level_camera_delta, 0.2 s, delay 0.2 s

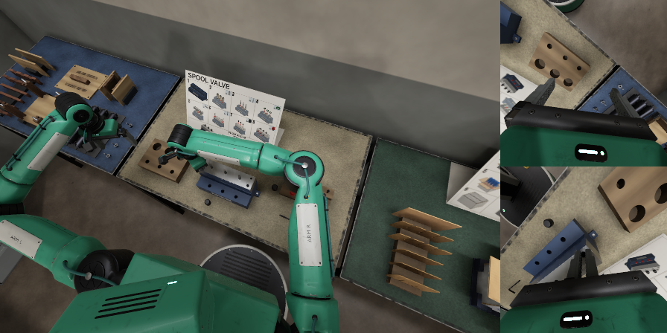R -247 807 355, 0 100 0, -58 0 81, 8. L -531 711 409, 0 100 0, -100 0 -6, 110. Base. Camera 942, -6 92 39, 100 7 0

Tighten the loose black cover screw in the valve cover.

R500500499500577500515 L500500500 B500500500
